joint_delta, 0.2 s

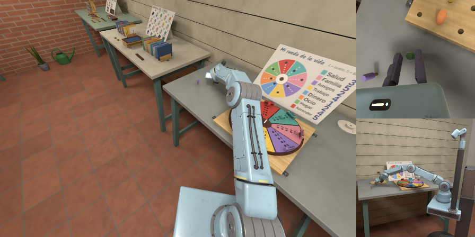R joints -3 64 12 50 -53 29 -142, 890 68 898, 74 -8 -67, -11 -99 0, 27. Torso joints 463. Base. Camera 17 197 1448, 64 11 -76, 16 -99 0

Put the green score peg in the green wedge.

R495510491500497488516500 B500500500
